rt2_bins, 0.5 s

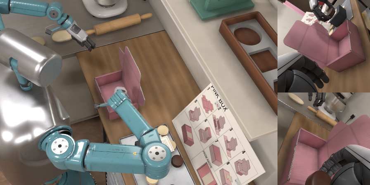R 367 -70 1063, 0 0 -100, 64 77 0, 45, tips 15 15 124, 21 75 125, 4 75 125. L 409 291 1061, 30 -6 -95, -35 92 -17, 36, tips 15 -21 124, 21 -72 125, 4 -72 125. Base. Camera -64 -740 2353, 35 44 -83, 83 -55 6

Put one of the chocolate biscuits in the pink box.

0 146 213 115 128 128 128 175 128 128 128 128 128 128 128 128 128 128 128 128 128 128 128 158 128 128 128 128 128 128 128 128 128 128 128 128
